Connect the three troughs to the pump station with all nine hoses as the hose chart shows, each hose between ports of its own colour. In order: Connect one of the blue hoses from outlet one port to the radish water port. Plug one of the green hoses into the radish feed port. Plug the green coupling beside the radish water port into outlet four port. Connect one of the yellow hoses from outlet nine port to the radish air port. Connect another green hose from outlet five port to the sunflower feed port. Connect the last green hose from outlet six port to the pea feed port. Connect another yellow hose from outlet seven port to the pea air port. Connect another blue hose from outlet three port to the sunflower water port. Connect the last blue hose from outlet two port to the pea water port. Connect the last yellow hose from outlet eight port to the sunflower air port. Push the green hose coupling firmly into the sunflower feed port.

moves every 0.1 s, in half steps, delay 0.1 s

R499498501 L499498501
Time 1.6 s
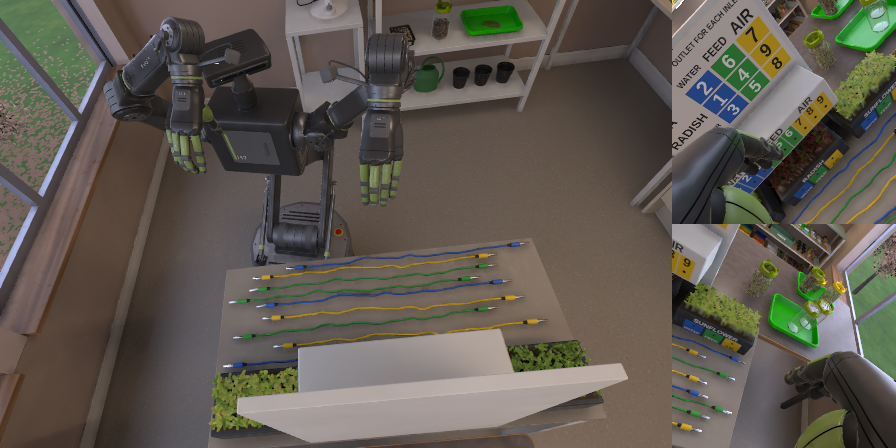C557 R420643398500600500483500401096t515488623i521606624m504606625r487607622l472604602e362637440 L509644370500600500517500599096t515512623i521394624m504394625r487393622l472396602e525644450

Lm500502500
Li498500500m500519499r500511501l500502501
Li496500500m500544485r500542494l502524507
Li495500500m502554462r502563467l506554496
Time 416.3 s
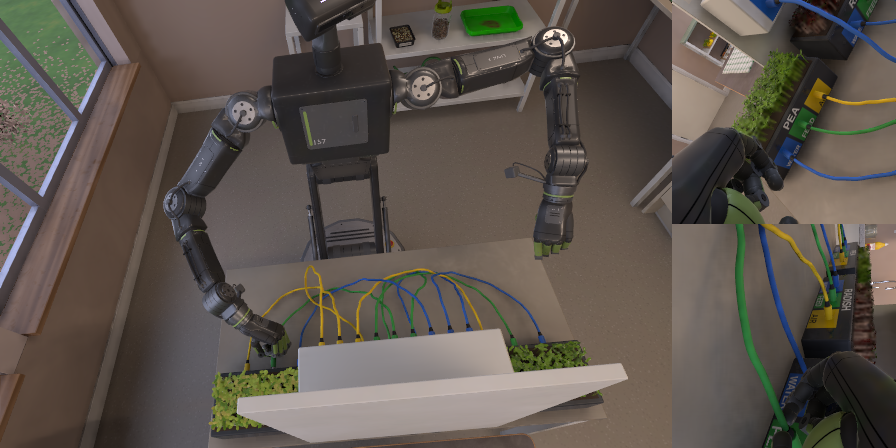C557 R439751311505576435600499506000t517535607i519555609m507544574r490540566l479539559e379699404 L609712363518598493537500593012t517472607i517433608m506457574r490460566l479461559e620644460

Rt502514491i503486490m500500497r500500497l500501498
Rt503521485i505478483l501500497
Rt503523484i505477482m500500497r500500497l501500497
Rt503521486i505479484m500500497r500500497l501500497
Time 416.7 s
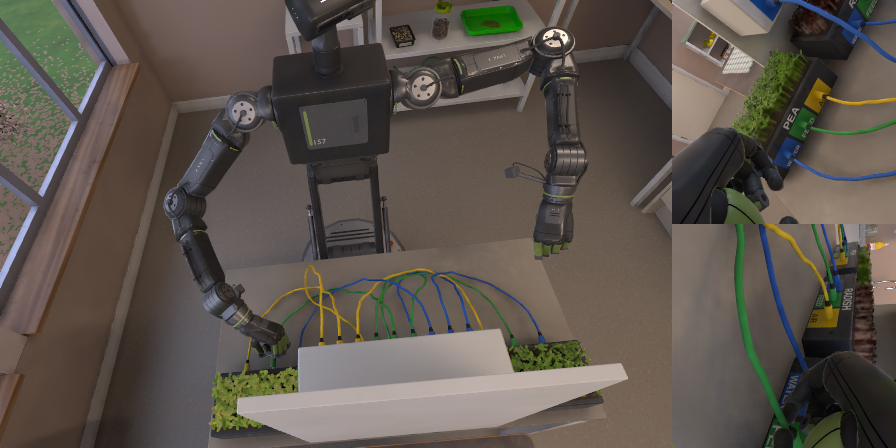C557 R439751311505576435600499506000t518537605i519554607m507544572r491540564l479539558e379699404 L609712363518598493537500593012t517472607i517433608m506457574r490460566l479461559e620644460

Rt502517490i503483489m500500497
R500496500t502513493i503486492m500500497r499500497l500500498
R499496496t501510495i502488494m500500497l500500498
R499498490i502488493m500500497r500501497l500500498
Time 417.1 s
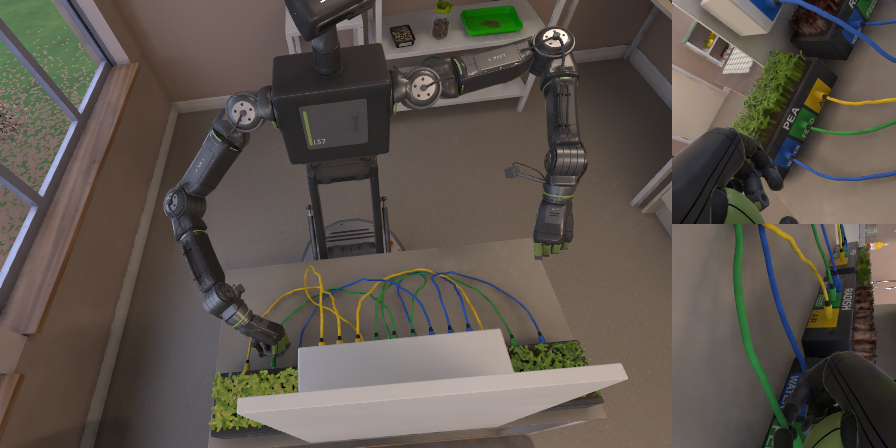C557 R439751311505576435600499506000t518537606i519553608m507544568r490540560l479539554e379699404 L609712363518598493537500593012t517472607i517433608m506457574r490460566l479461559e620644460

R499496484t502513492i503486491m500500497r500501497l500501498
R499496476t502516491i503484490m500500497
R498496472t502518490i503482488r500501498l500501499
R498494472t502520488i504481487m500501498l500501499
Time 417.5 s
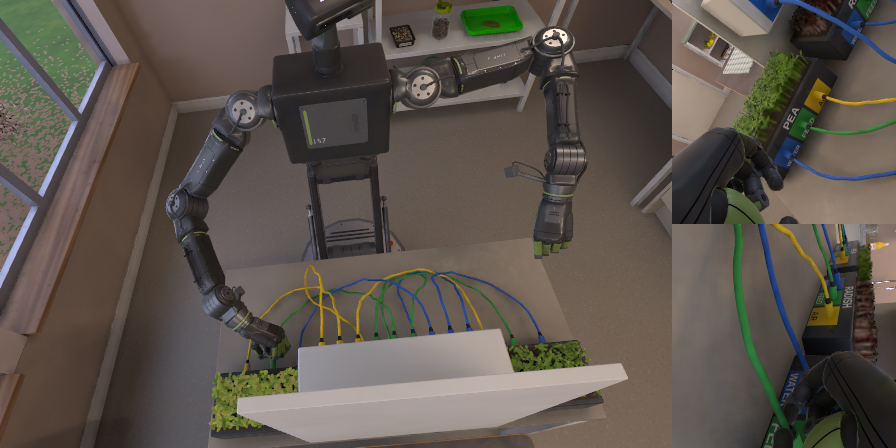C557 R439751309505576435600499506000t518537605i519553607m507544564r490541557l479540552e381700402 L609712363518598493537500593012t517472607i517433608m506457574r490460566l479461559e620644460

R499494473t503522487i505479485r500502499
R498494474t503523486i505478484l500501499
R498492477497500500500
R496492479i505479486
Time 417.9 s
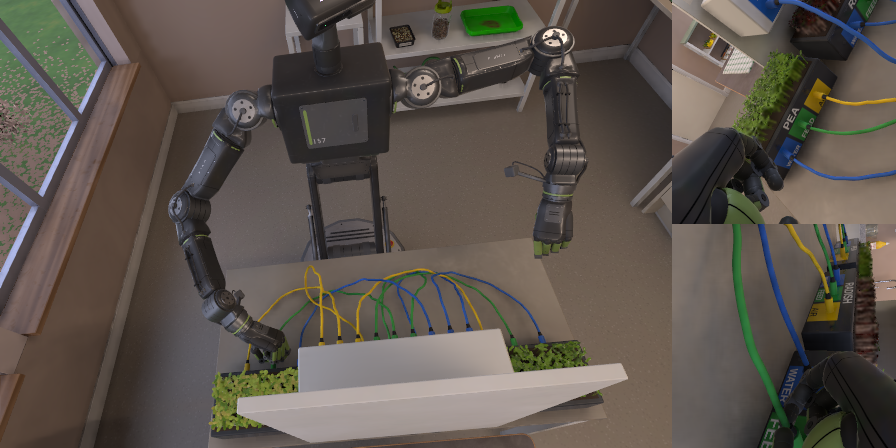C557 R440751307505576436600499507000t519537604i519553606m507545562r490543556l478542551e383700400 L609712364518598493537500593012t517472607i517433608m506457574r490460566l479461559e620644460

hold
hold
R497494491t502520489i504481488m500500501r499500501l500500501
R497494506t500509497i501493496m500499505r500498503l500500503
R498488513t499496502i499508500m499498510r500498505l500499505
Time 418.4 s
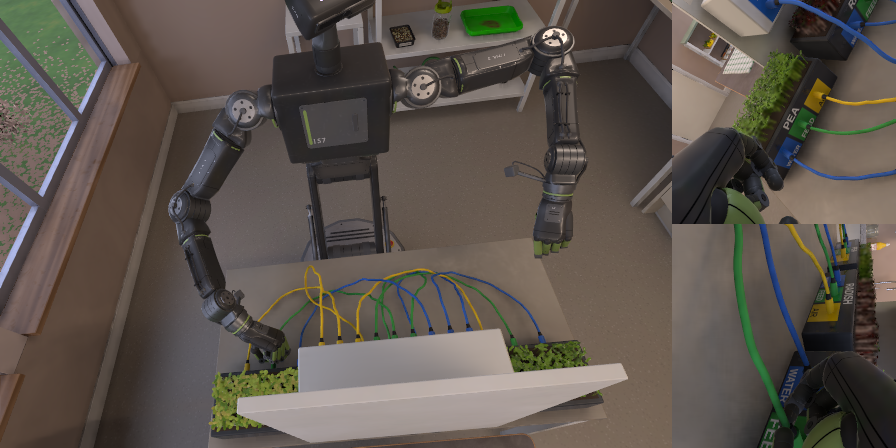C557 R440751307505576435600499507000t518537604i519553606m507545563r490543556l478542551e383700401 L609712364518598493537500593012t517472607i517433608m506457574r490460566l479461559e620644460

R498478518t499491502i498513501m499500507r500498508l501498504
R498462527t499490502i498513501m500500503l500499503
R496448534503502500500t500493501i499507501m500500502r500500504e464468512
R496434537508510500500t500498500i500501500m500500503r500500502l500500502
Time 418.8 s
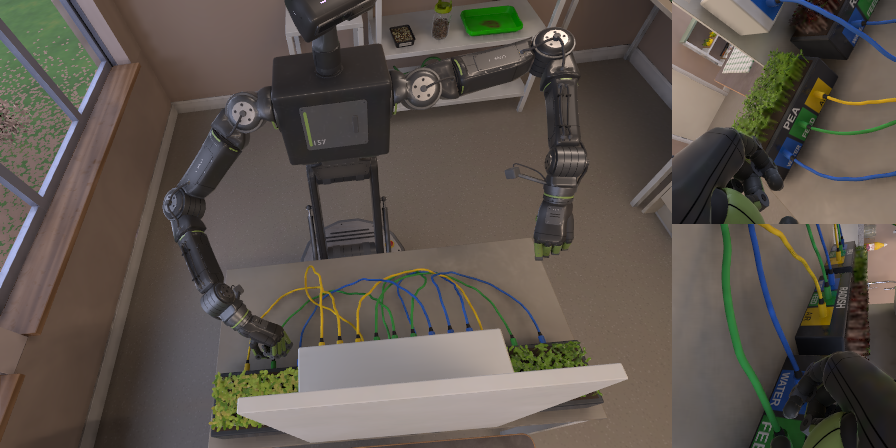C557 R439747310505575435600499506010t517529607i517565608m506544571r490540564l478540556e378698404 L609712363518598493537500593012t517472607i517433608m506457574r490460566l479461559e620644460

R495426538516518499500m500500503
R493430537520526498500
R489440532521530496500l501500501
R486452532520532495500
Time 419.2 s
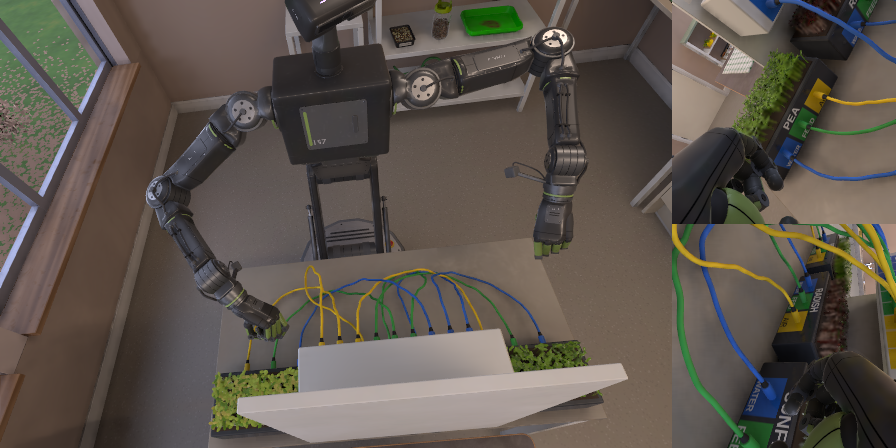C557 R438733319497582442600499494013t517527607i517566608m506544574r490540566l478540558e371689406 L609712363518598493537500593012t517472607i517433608m506457574r490460566l479461559e620644460

R482460536517534495500
R478466540513536493500l500499501
R478470540513536493500
R476472539514534492500
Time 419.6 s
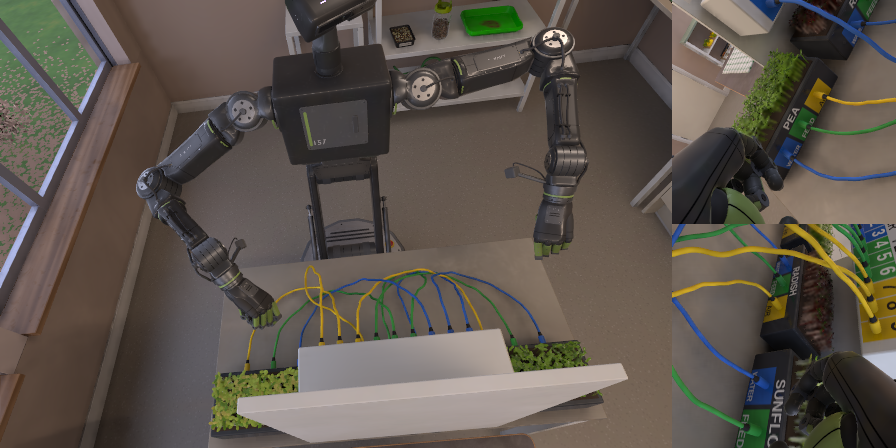C557 R434724327488588455595497469012t517527607i517566608m506544574r490540566l479540559e366684410 L609712363518598493537500593012t517472607i517433608m506457574r490460566l479461559e620644460

R475474538513536490500
R474476539512536492500
R474476539512536492500
R474478539512536492500
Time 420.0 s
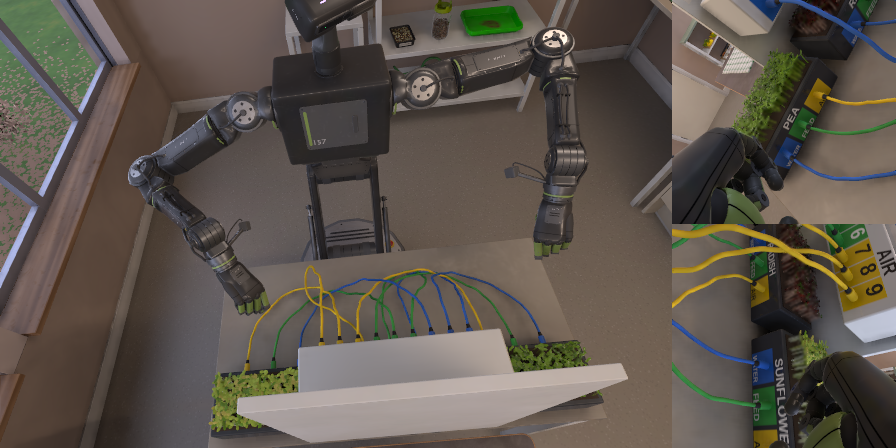C557 R429719336483593467583496445012t517527607i517566608m506544574r490540566l478539559e362679415 L609712363518598493537500593012t517472607i517433608m506457574r490460566l479461559e620644460

R472478540510534493500
R474478539510534493500
R475480538510534493500
R478484532510528493500
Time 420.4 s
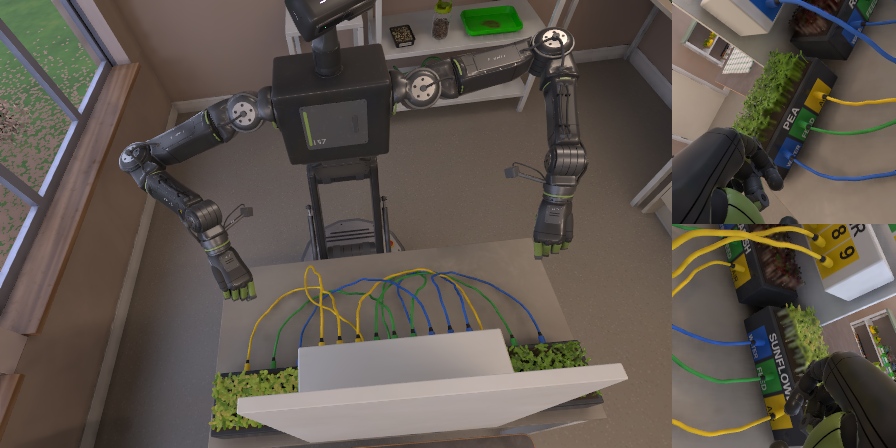C557 R423714344482596480566497425012t517527607i517566608m506544574r490540566l478539559e358672421 L609712363518598493537500593012t517472607i517433608m506457574r490460566l479461559e620644460

R479486528509524495500
R484488521506518497500
R490492515503514497500
R493496510503508497500
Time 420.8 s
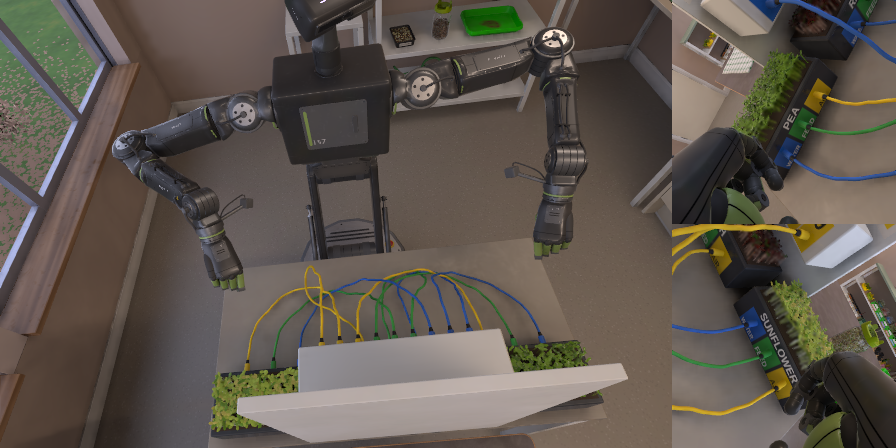C557 R419712351482598489551499414012t517527607i517566608m506544574r490540566l478539559e356666425 L609712363518598493537500593012t517472607i517433608m506457574r490460566l479461559e620644460

hold
hold
hold
hold
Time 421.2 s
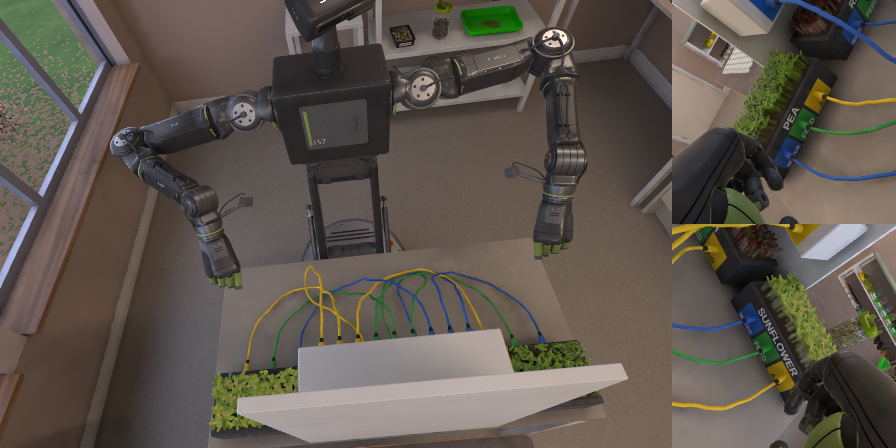C557 R418711352483598491547500412012t517527607i517566608m506544574r490540566l478539559e355665426 L609712363518598493537500593012t517472607i517433608m506457574r490460566l479461559e620644460

hold
hold
hold
hold
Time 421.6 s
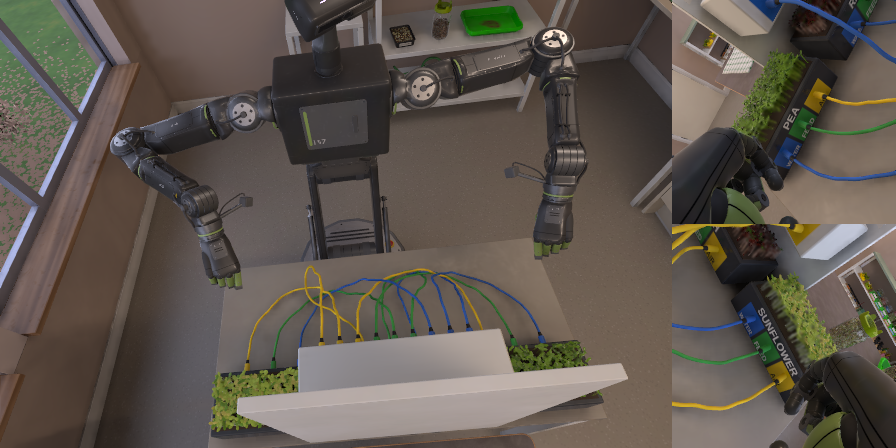C557 R418711352483598491547500412012t517527607i517566608m506544574r490540566l478539559e355665426 L609712363518598493537500593012t517472607i517433608m506457574r490460566l479461559e620644460

hold
hold
hold
hold
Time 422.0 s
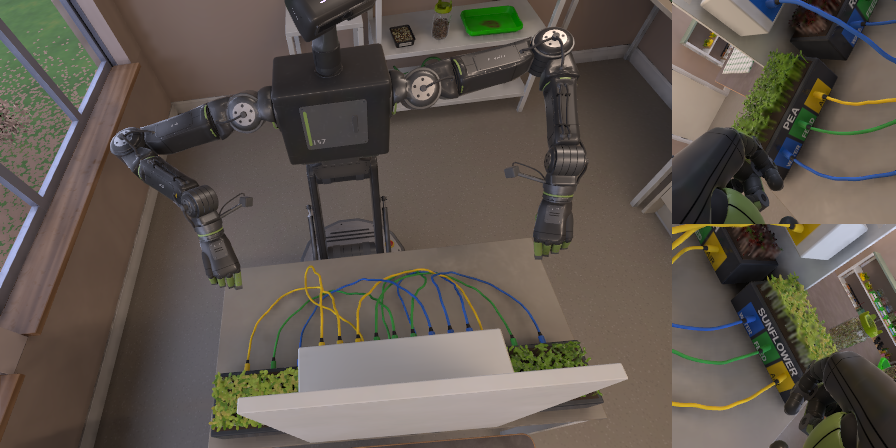C557 R418711352483598491547500412012t517527607i517566608m506544574r490540566l478539559e355665426 L609712363518598493537500593012t517472607i517433608m506457574r490460566l479461559e620644460

done
